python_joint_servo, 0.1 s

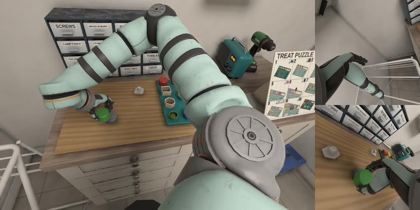R joints 104 55 -103 113 -138 120 -63, 447 -228 73, 0 0 -100, 15 -99 0, 40, tips 13 13 104, 20 66 106, 5 66 105. L joints 115 76 -68 105 126 -108 91, 480 203 369, 0 0 -100, -100 0 0, 81, tips 13 10 103, 18 -89 104, 3 -90 105. Torso joints 271. Base. Head -52 42. Camera 95 -65 490, 39 -58 -71, -78 -62 8
right.servo_j([1.814, 0.966, -1.806, 1.970, -2.411, 2.103, -1.103])
right.gripper.move(0.040)
right.move_thumb(0.013, 0.013, 0.104)
right.move_index(0.020, 0.066, 0.106)
right.move_middle(0.005, 0.066, 0.105)
left.servo_j([2.003, 1.318, -1.182, 1.833, 2.192, -1.894, 1.596])
left.gripper.move(0.081)
left.move_thumb(0.013, 0.010, 0.103)
left.move_index(0.018, -0.089, 0.104)
left.move_middle(0.003, -0.090, 0.105)
torso.move(0.271)
base.move(0.000, 0.000, 0.000)
head.move(-0.899, 0.738)

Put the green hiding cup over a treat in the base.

right.servo_j([1.805, 1.030, -1.816, 1.930, -2.374, 2.134, -1.076])
right.gripper.move(0.026)
right.move_thumb(0.014, 0.029, 0.101)
right.move_index(0.019, 0.057, 0.105)
right.move_middle(0.005, 0.057, 0.103)
head.move(-0.897, 0.737)
